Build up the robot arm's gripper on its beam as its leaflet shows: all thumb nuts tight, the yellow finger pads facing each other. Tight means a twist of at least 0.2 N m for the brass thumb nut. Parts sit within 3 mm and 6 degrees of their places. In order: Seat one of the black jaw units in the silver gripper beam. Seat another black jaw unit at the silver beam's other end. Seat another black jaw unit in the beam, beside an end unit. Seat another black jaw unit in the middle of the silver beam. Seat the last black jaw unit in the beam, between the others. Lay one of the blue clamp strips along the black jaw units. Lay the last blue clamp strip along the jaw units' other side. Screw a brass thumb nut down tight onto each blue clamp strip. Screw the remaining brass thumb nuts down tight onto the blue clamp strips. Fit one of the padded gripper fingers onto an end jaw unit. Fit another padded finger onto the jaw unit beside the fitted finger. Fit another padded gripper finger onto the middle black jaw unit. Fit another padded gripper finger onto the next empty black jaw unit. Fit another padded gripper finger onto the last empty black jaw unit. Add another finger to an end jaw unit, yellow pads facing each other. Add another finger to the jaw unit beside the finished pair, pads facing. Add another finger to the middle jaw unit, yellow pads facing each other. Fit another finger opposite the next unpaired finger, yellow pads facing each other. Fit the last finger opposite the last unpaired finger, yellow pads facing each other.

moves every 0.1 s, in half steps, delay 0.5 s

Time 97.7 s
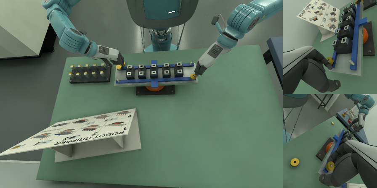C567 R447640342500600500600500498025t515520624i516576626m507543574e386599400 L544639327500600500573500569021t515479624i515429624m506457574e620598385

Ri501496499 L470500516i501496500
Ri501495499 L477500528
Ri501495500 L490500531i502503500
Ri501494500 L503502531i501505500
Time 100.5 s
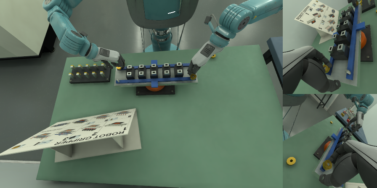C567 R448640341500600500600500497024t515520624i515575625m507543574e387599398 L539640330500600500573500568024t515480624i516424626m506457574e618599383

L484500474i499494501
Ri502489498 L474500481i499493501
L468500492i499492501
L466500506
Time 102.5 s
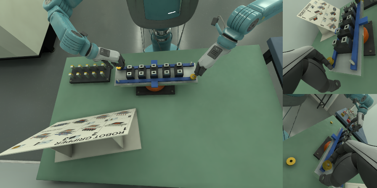C567 R448640341500600500600500498023t515520624i515573626m507543574e387599398 L544640326500600500573500569020t515480624i516432624m506457574e620598385

L472500510i500496500
hold
Li501502500
Ri502489498 Li501503500
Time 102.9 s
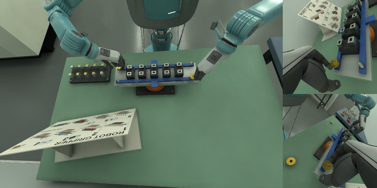C567 R448640341500600500600500498023t515520624i515573625m507543574e387600398 L542640322500600500572500569021t515479624i515430625m506457574e617598382

Li501504500
R493500499 L500500500i501505499
R489500490 L506500489i501506499
R483500481 L513500479i501506499
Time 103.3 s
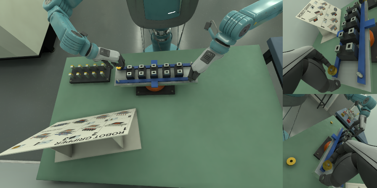C567 R448640341500600500600500498023t515520624i515573625m507543574e387599398 L537640322500600500573500569025t515479624i514422626m506457574e614599380

R475500478i501488498 L523500483i500506499
R469500483 L526500495i500503500
R466500497 L520498511i499499500
R469500509e488492516 L508498518
R478500519i501497500e485490520 L491500510
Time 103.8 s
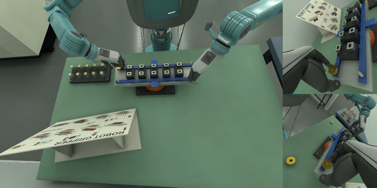C567 R447640340500600500600500498024t515520624i516575625m507543574e387600398 L538640321500600500573500569024t515480624i515425625m506457574e614599380

R486500522i499507501e484492522 L477502502i500499501
R494500527i499510502 L469500505
R501500528 L468500516
R513500525i499505501 L475500527i502502500
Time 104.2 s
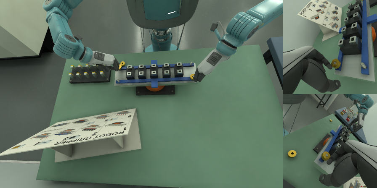C567 R442640337500600500600500497019t515520624i516564624m507543574e388599397 L542640321500600500573500569022t515480624i515428625m506457574e616599381

R522500521i499505500 L488502532
R528500509i499505500 L503502531i502506499
R530500498i499506500 L515502528i501507499
R528500485i499507501 L524502520i500508499
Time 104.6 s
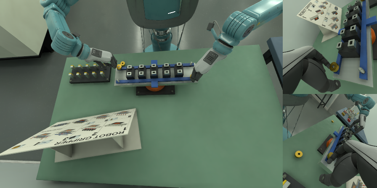C567 R439640342500600500600500497021t515520624i516569625m507543574e384598402 L539640322500600500572500569024t515479624i514424626m506457574e615599381

R523500477i499508501 L532502508
R511500467i498507501 L531502495e517490514
R500500465 L528502483i499500500
R488500473i499499500 L518500477i499498500
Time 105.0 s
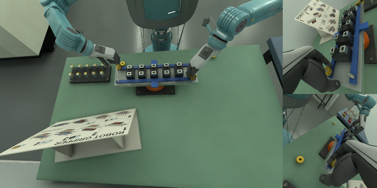C567 R443640345500600500600500498021t515520624i516569625m507543574e383598403 L536640328500600500573500569024t515479624i516423626m506457574e615600381

R480500478i500498500 L509500472i499495500
R474500485i500496499 L496500471
R472500495i501495499 L486502473i499494501
R473502508i501494499 L477502482i499493501
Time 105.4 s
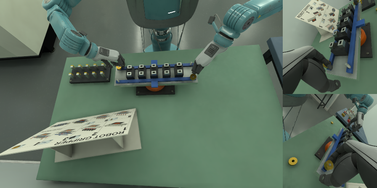C567 R447640341500600500600500498026t515520624i515578626m507543574e387599399 L542640329500600500573500569021t515480624i516431625m506457574e620599385

R478502519i501495500 L468502492i499492501
R485502526i501495500 L467500504
R495502533i502496500 L468500516i500496501
R506502533 L477500528
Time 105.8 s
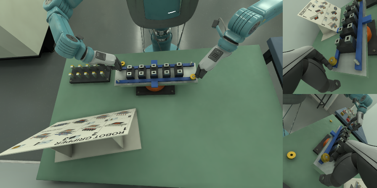C567 R443640337500600500600500498026t515520624i514578625m507543574e388599397 L544640323500600500573500569020t515479624i516432624m506457574e619598384

R517502528 L490500531i501502500
R523502518i500502501 L504500529i501504500
R526500510i500503501 L514500527i501506499
R528500509i500505501 L523502518i501507499
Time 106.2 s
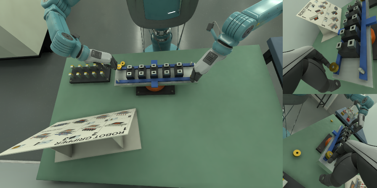C567 R439640340500600500600500497022t515520624i514571625m507543574e385598400 L538640322500600500572500569025t515479624i514422626m506457574e615599380

R527500508i499506501 L532502508i500508499
R532500484i499505500 L533500496i500507499
R533500461504504498500i499501500e527502457 L531500482
R522502462526526495500 L523502472i499501500
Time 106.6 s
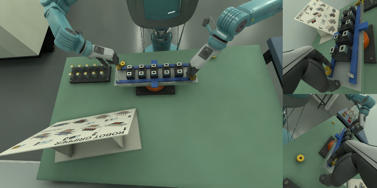C567 R442640345500600500600500497021t515520624i516568625m507543574e383598404 L536640328500600500573500569026t515480624i515420626m506457574e615599381

R505502476549552492500t501503500i500496500 L509500470i499499500e494492492
R494502487559564485500t500505500i500494499 L495498469i498497501
R492504491555562480500t500504500i500493499 L486500473i498496501
R496504495535540485500t500504500i500495500 L487502475i499494501
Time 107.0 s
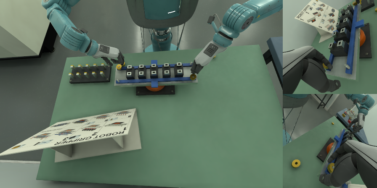C567 R448640344500600500600500497024t515520624i515574626m507543574e385599401 L542640329500600500573500568021t515480624i516430625m506457574e620599385

R497502497513516494500t500503500i500496500 L486500478i499493501
Rt500503500i500496500 L467500490i500495500
Rt500503500i500499500 L451500502501494502500i500499500
Rt500504500i500501500 L461500506505468507500i501501500
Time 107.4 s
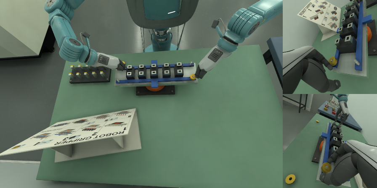C567 R450640340513594531593500462018t515524624i515570625m507543574e389600395 L544640323500600500573500569020t515479624i515433625m506457574e619598384

R498500501500506500500t500504500 L487500501510438513500
R497500503505534496500t500502500i500496499 L504500498511422519500
R495500502509564492500t501507498i502488497m500500498 L504500500509418520500
R493502505508582492500t502515495i502483495m500500497 L503502503505418522500
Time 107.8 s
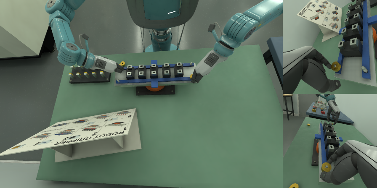C567 R450641340522590539587500451013t515527624i515566625m507543574e389601396 L538640320500600500572500569023t515479624i514425626m506457574e615598380

R494500507503580497500t502517494i502482494m500500497 L503500503502418523500e491520500
R498498505499550498500t502517495m500500497 L504502505500418524500
R499498503499520498500m500500497 L502502505497418523500
Ri503482494m500500497 L501502506494418520500
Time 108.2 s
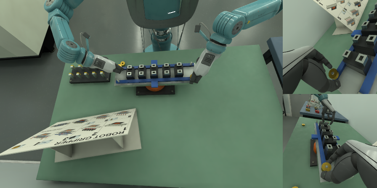C567 R450641340529588537578500438011t515529624i515566625m507543574e387601399 L535640320489599504536500593023t515479624i515426626m506457574e612601379

Rt502511497i502488497m500500497 L501502506489418520500t501497500i500504500e452532484
Rt502506498i501492498m500500497 L499502507487418519500t501495500i500506500
Rm500500497 L497502508487424515500t500495500i500506500
Rm500500497 L496502506491450508500t500496500i500506500
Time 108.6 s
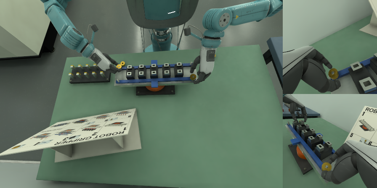C567 R449641340545587522544500410009t514530624i515565625m507543570e379598412 L535640321472596494478500598023t515479624i515426626m506457574e610605379

Lt500496500i500506500
Rt501507499m500501498 Lt500496500i500506500
L500502500t500496500i500501499
Lt500497499i501506498
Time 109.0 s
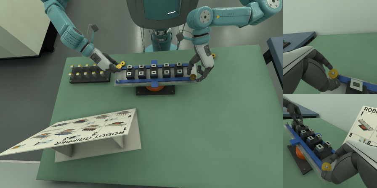C567 R449641340545587522543500410010t514529624i515565625m507543566e379597413 L535640321469590468428500569017t515476624i515431626m506457574e601613376

L500502500500506500500t501490497i502513496m500500497
L504502498499534503500t501484495i503520494e547488518
L505502498495564504500t501483495m500500497
L505500496497582503500m500500497
L504500494499580503500m500500497e586468545
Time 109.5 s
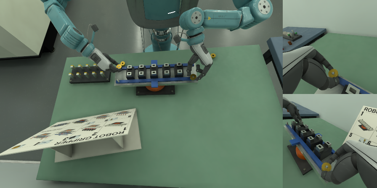C567 R449641340545587522543500410011t514529624i515565625m507544563e379597413 L535640321473588461418500558012t515472625i515435626m506457574e595616375

L503500497499552503500m500500497
Lm500500497
hold
Lt501483495m500500497
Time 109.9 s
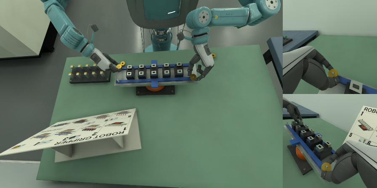C567 R449641340545587522543500410011t514529624i515565625m507544563e379597413 L536641321464587467434500575010t516471624i516437625m506456571e604614379

hold
R499500503500514500500 L500500500502516499500m500500497
R497500503500538500500 L499502498502546499500
R499500507500556500500 L501500497500550500500
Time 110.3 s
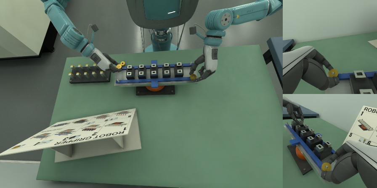C567 R449641340545587522543500410011t514529624i515565625m507544563e379597413 L536641321453587483466500594010t516471624i516437626m507456567e615609385

R500500509500562500500 L502500499498528501500m500499499
R501500506499548498500t502509498i502490498m500501500
R502498504499524498500t502511497i502488497
Rt502512496i502486496
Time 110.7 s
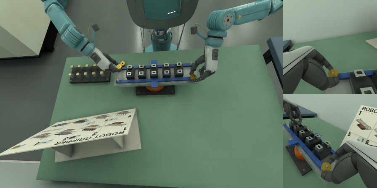C567 R449641340546587519537500407011t515529624i515565625m507544563e378597414 L536641321452587487474500596009t515471624i516436626m507456564e616609385

R500500500t502510497i502488497
Rt501506499i501492498
R501500502500506500500 L500502500500504500500
R502502505503532501500 L499502498502528499500
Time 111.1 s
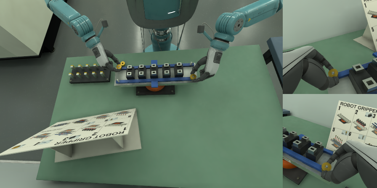C567 R449641341550587500501500400011t515530624i515565625m507545563e376595419 L536640321450587496492500600010t516471624i516436626m507455562e619607387

R501502508503560501500t502508498i501491498 L501502497502550499500
R504502509500578500500t502509497i501489497 L501502497500542500500
R504500509500584500500t502511497i502486496 L499500498
R502500505499562498500t502513496i502484495 L500500500500504500500
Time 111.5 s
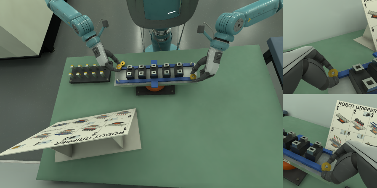C567 R449641341550587500500500400011t515529624i515565625m507545563e376595420 L536641321450587496492500600010t516471624i516436626m507455562e619607387

Rt502514496i503483495
R501500502t503516495i503481494
R501500502501502502500i503482494
hold
